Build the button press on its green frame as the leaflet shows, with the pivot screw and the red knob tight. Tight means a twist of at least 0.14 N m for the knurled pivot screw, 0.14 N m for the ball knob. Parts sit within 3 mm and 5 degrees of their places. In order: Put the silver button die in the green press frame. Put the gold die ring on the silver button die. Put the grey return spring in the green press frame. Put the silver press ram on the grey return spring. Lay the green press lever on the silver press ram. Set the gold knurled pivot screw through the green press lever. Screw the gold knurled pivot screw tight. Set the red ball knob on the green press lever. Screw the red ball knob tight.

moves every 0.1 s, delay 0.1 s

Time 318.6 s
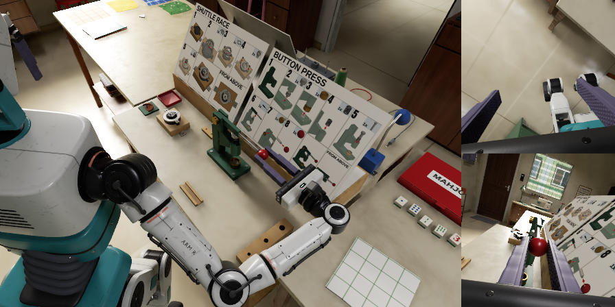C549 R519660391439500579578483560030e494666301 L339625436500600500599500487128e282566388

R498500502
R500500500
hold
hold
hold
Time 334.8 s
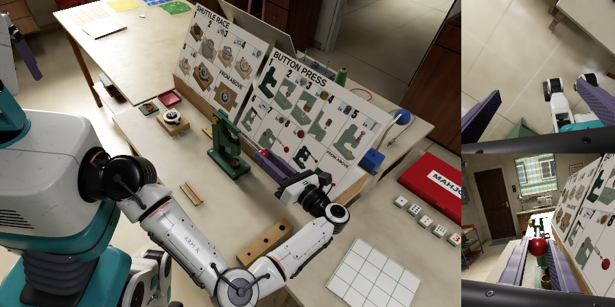C549 R519660391439499579573539556030e498655295 L339625436500600500599500487128e282566388

R500500500474500535500e500501501
R499500500474500535500e500500500
R499500500474500535500e500500500
R499500500474499535500e501499500
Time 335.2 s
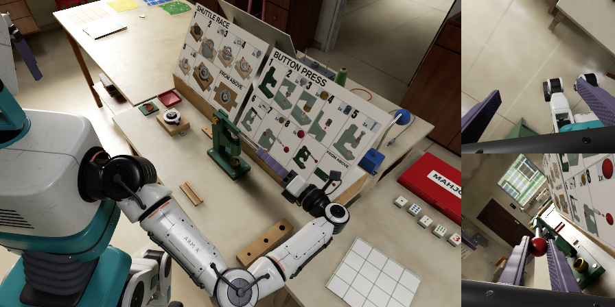C549 R519660391440499580538587530030e498655295 L339625436500600500599500487128e282565388

R500500500474499535500e501499500
R500500500474500535500e500501501
R500500500474500534500e499502501
R500500500474500535500e500500500
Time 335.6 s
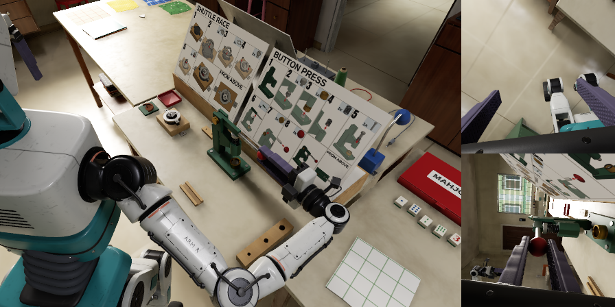C549 R518660391440500580487599491030e498655295 L339625436500600500599500487128e282566388

R500500500474500535500e500500500
R500500500474500535500e499501500
R500500500474500535500e500499499
R500499500474500535500e500499499
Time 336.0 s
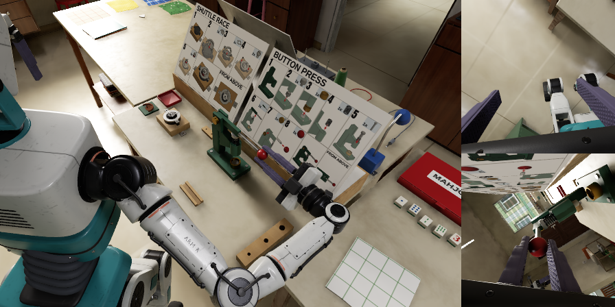C549 R518660391440500580441568456030e498655295 L339625436500600500599500487128e282566388

R500499500475500534500e499501500
R500499500475500534500e498503501
R500500500474500535500e500500500
R500500500474500535500e500499499
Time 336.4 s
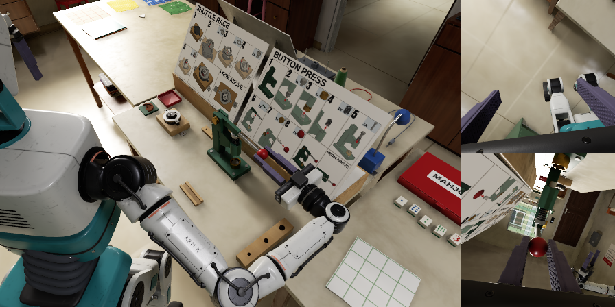C549 R518660391440500580420509440030e498655295 L339625436500600500599500487128e282566388

R500499500474500535500e499501500
R500499500474500535500e500499499
R500500500474500535500e500497498
R500500500475500533500e500498499
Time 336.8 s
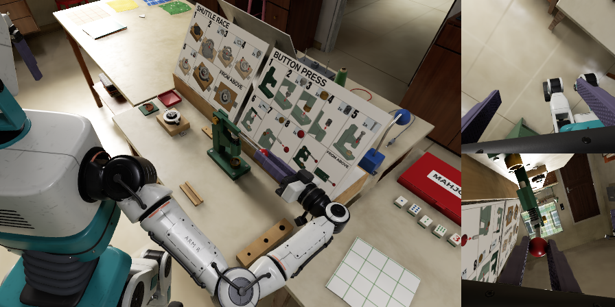C549 R519659391440501580433446450030e498655295 L339625436500600500599500487128e282566388

R500499501479500527500e499499500
R500500500485500520500
R500500500492500511500
hold
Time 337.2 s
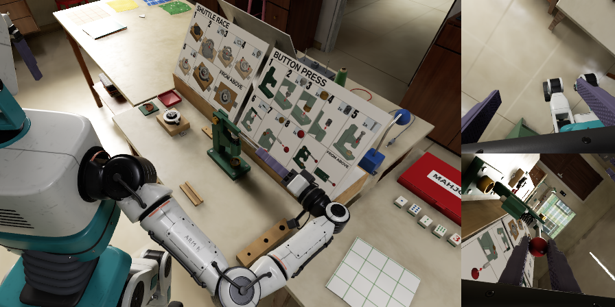C549 R519659391439501579459414470030e498653294 L339625436500600500599500487128e282565388

hold
R500500500501500499511
hold
hold
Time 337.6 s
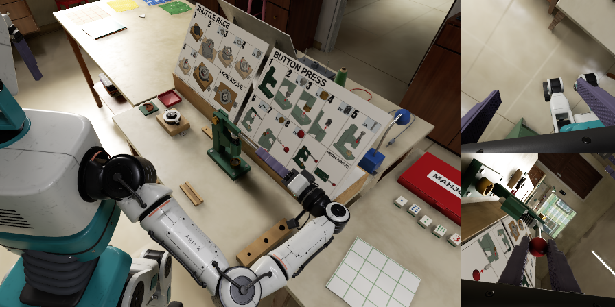C549 R519659391439501579459414470030e499653294 L339625436500600500599500487128e282565388

hold
hold
hold
R500500500506500492500
R500500500513500483500
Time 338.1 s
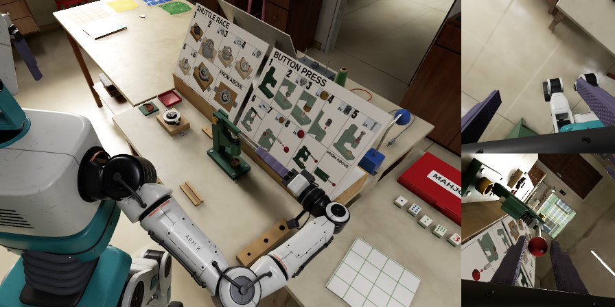C549 R519659391439501579458415469041e499653294 L339625436500600500599500487128e282565388

R500500500520500474500
R500500500525500466500
R500500500528501463500e492523510
R499500500528500463500
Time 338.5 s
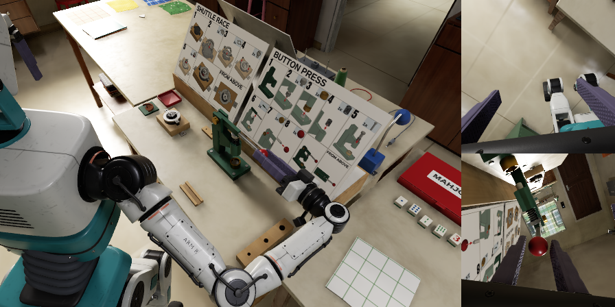C549 R519659391440501580429454447041e497659297 L339625436500600500599500487128e282565388

R500500500528500463500
R500500500528500462500
R500500500528500462500e497512509
R500500500528500462500e499504504
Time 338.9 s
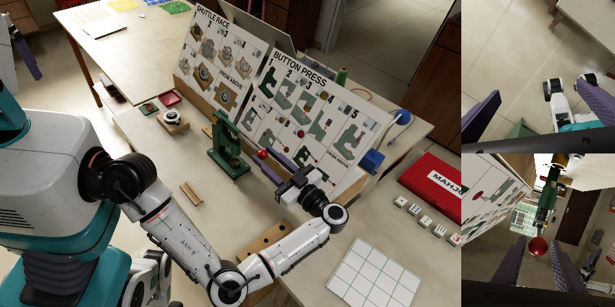C549 R518660391441500580422524442041e493668302 L339625436500600500599500487128e282566388

R500500500528500463500e500500501
R500500500528500463500e501499500
R499500500528500462500e501499499
R499500500528500462500e500501502
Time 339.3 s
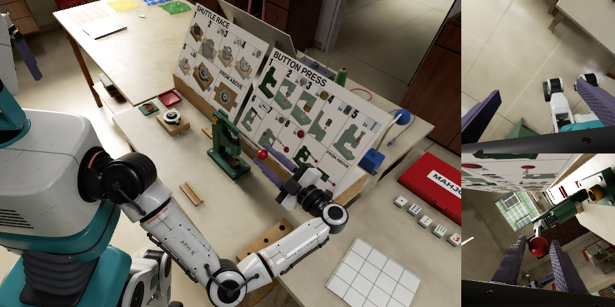C549 R518660391440499580454582466041e493669303 L339625436500600500599500487128e282565388

R500500500528500462500e500502502
R500500500528500462500e501499500
R500500500528500462500e502498498
R500500500528500462500e501499500
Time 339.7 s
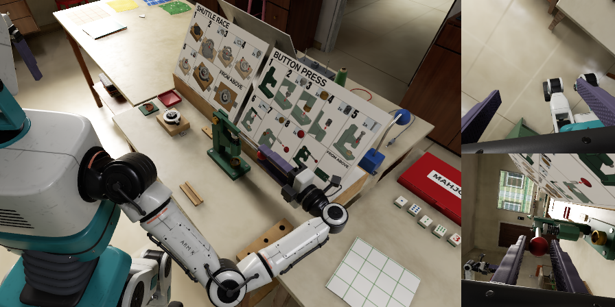C549 R518660391440499580508599508041e493669303 L339625436500600500599500487128e282565388

R500500500528500463500e500500501
R500500500528500463500e501498499
R500500500528500462500e501498498
R500500500528500462500e500502502
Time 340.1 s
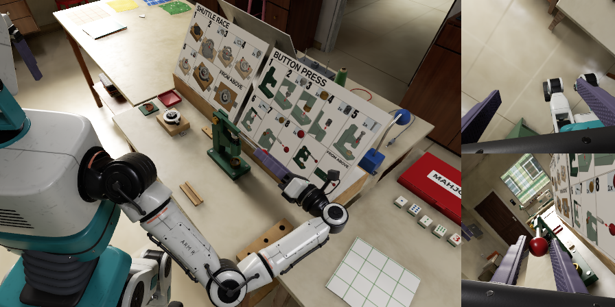C549 R519661391439499579558568545041e493669303 L339625436500600500599500487128e282565388

R500500500528500462500e500502502
R500500500527500464500e500500500
R500500500522500470500e500499499
R500500500516500479500
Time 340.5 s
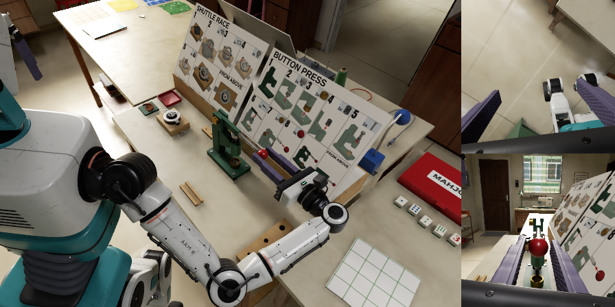C549 R519660391439500579579505561041e493669303 L339625436500600500599500487128e282566388

R501500500509500489500
hold
R500500500
hold
R500500500500500500497
hold
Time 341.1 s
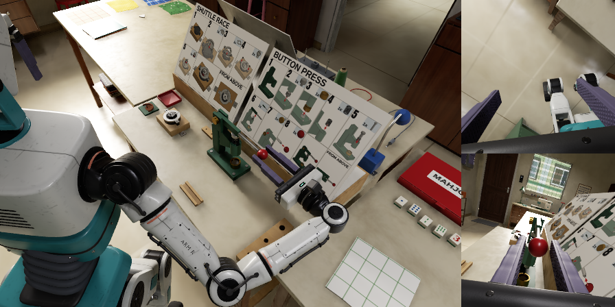C549 R519660391439500579578487561041e493670304 L339625436500600500599500487128e282565388

hold
hold
R500500500500500500497
hold
R500500500500500500497
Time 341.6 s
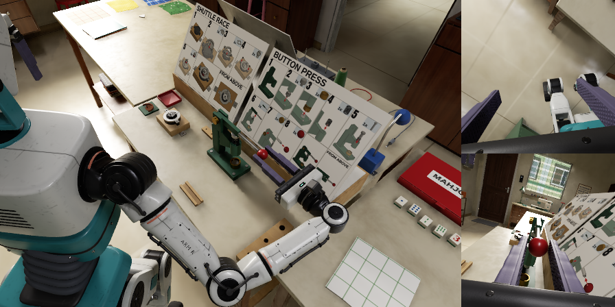C549 R519660391439500579578487561035e493670304 L339625436500600500599500487128e282565388

hold
R500500500500500500497
hold
R500500500500500500497
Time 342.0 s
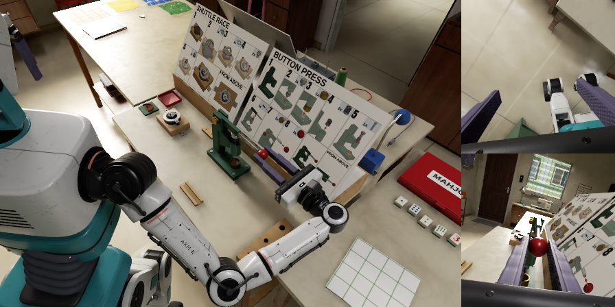C549 R519660391439500579578487561031e493670304 L339625436500600500599500487128e282565388

hold
R500500500500500500497
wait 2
R500500500495500507500
R500500500489500515500
R500500500482500523500
R500500500478500529500
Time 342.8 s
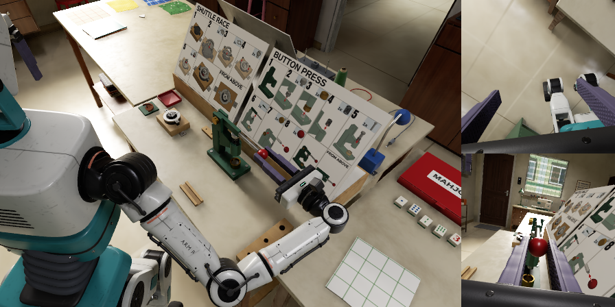C549 R519660391439499579579500561030e493669303 L339625436500600500599500487128e282565388

R499500500476500531500
R499500500476500532500
R500500500476500532500
R500500500476500532500
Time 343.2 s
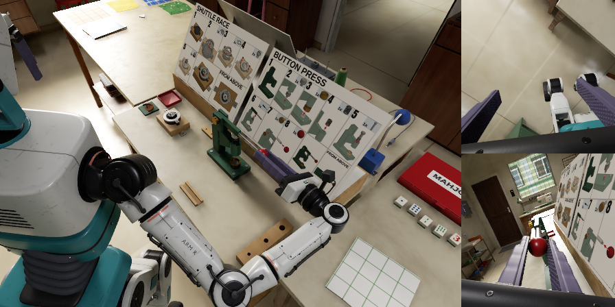C549 R519660391439499579566555551030e495662298 L339625436500600500599500487128e282566388

R500500500476500532500
R499500500476500533500e504488496
R499500500476499533500e501498500
R500500501476499532500e501500500
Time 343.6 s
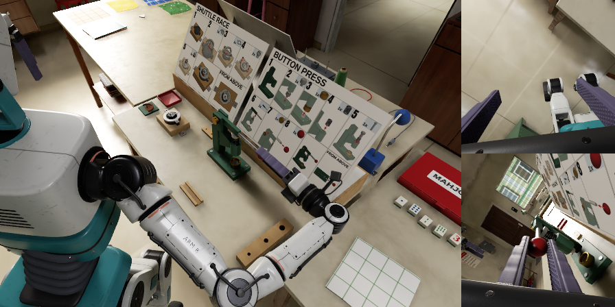C549 R518660391440499580528593522030e497655295 L339625436500600500599500487128e282565388

R500500501476500532500e501499500
R499500500476500532500e500499499
R499500500476500532500e499501500
R500499501475500532500e500501500
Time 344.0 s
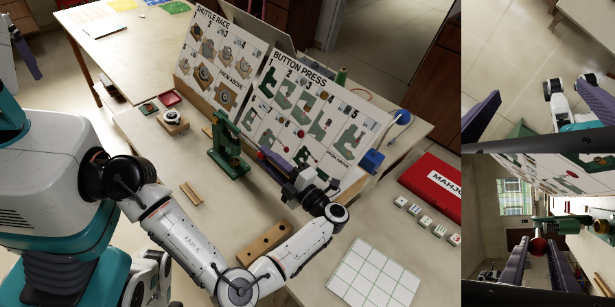C549 R518660391440499580480597486030e498655294 L339625436500600500599500487128e282566388

R500499501476500533500e500501501
R499500500476500533500e501498500
R499500500476500532500e500499500
R500500501476500532500e499503501
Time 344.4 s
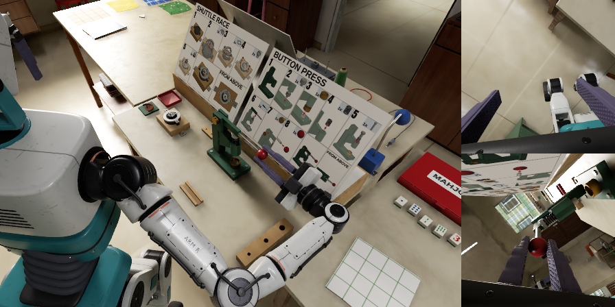C549 R518660391440500580439565454030e498655294 L339625436500600500599500487128e282565388

R500499501476500532500e500501500
R500499500476500532500e500500500
R499499500476500533500e499501500
R499500500476500533500e499501500
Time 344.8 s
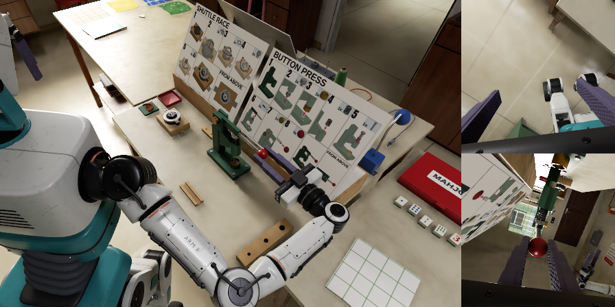C549 R518660391440500580420509440030e498655295 L339625436500600500599500487128e282566388

R500500500476500532500e501498499
R500499501476500532500e500499500
R500499501476500533500e499503501
R499500500476500532500e500499499
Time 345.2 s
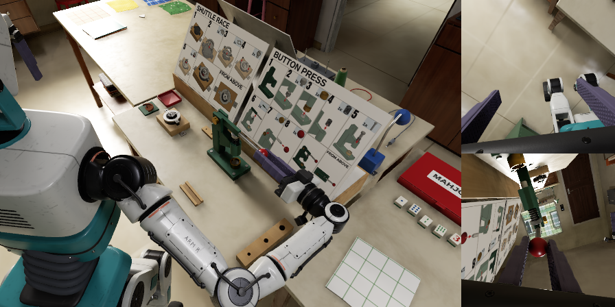C549 R518659391440501580431450448030e498655295 L339625436500600500599500487128e282565388

R499500500481500525500
R499499501486500518500
R500500501493500510500
hold
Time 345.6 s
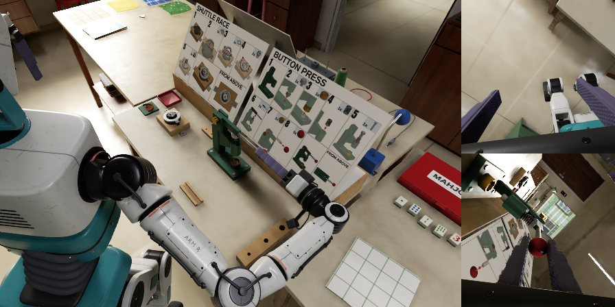C549 R519659391440501580457415469030e499652294 L339625436500600500599500487128e282566388

R499500500500500500500
hold
R499500500500500500511
hold
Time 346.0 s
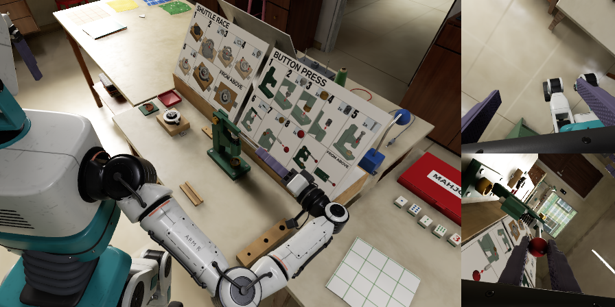C549 R518659391440501580460413471030e499652293 L339625436500600500599500487128e282566388

R500500501
hold
hold
hold
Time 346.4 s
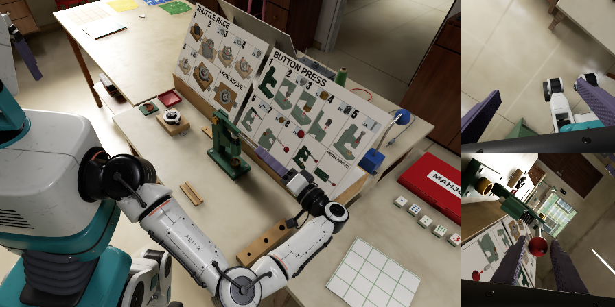C549 R518659392440501580460413470041e499652294 L339625436500600500599500487128e282566388

R500500500506500492500
R500500500513500483500
R500500499520500473500
R500500499525500466500
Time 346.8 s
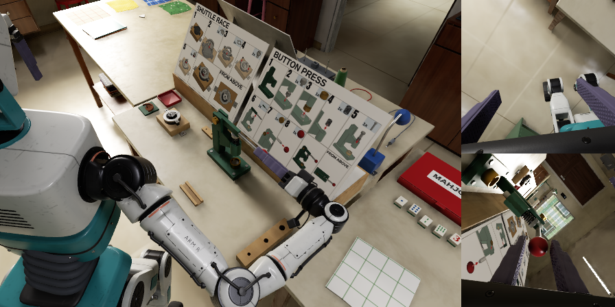C549 R518660391440501580446427460041e498654294 L339625436500600500599500487128e282566388

R500499500528500463500e493524512
R500500500528500462500
R500500500528500462500
R500500500528500462500
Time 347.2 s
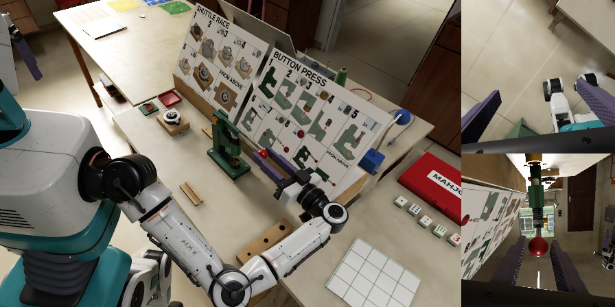C549 R518660391440501580420488441041e495664298 L339625436500600500599500487128e282566388

R500500501528499463500e497513511
R500500500528499463500e499507507
R500500500528500462500e499502502
R500500500528500462500e499501500
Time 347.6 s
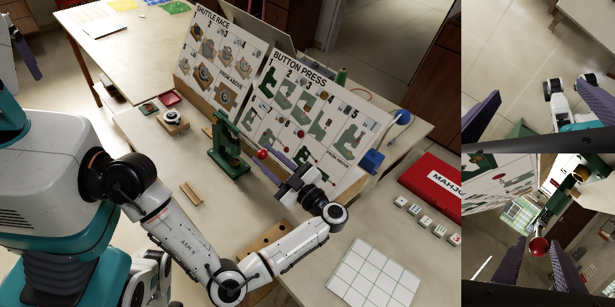C549 R518660391440500580434556451041e493669303 L339625436500600500599500487128e282566388

R500500500529500462500e500501501
R500500500529500462500e500500501
R500500500528500462500e501498499
R500500500528500462500e501498498
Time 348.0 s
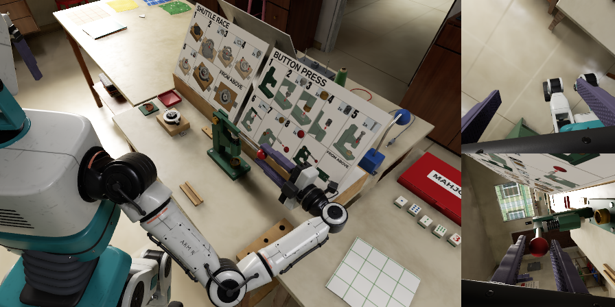C549 R518660391440499580480597486041e493670303 L339625436500600500599500487128e282565388

R500500500528500463500e501500500
R500500500528500463500e500500500
R500500500528500462500e500499499
R500500500528500462500e501498498
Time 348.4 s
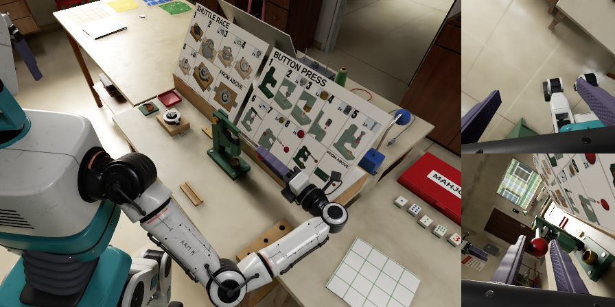C549 R518660391439499580535589528041e493669303 L339625436500600500599500487128e282566388

R500500500528500462500e500501501
R500500500528500462500e499502502
R500500500528500462500e499500500
R499500500528500464500e499501500
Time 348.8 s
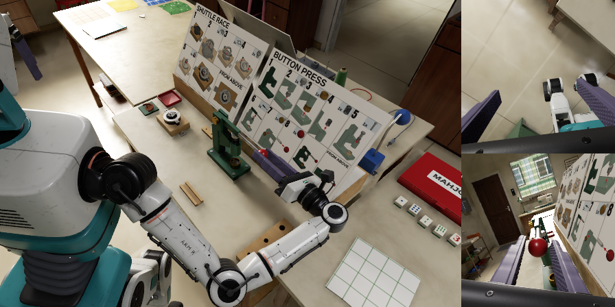C549 R519660391439500579574537557041e493670303 L339625436500600500599500487128e282566388

R500500500523500470500e500499498
R500500500516500479500
R500500500508500489500e500499500
hold
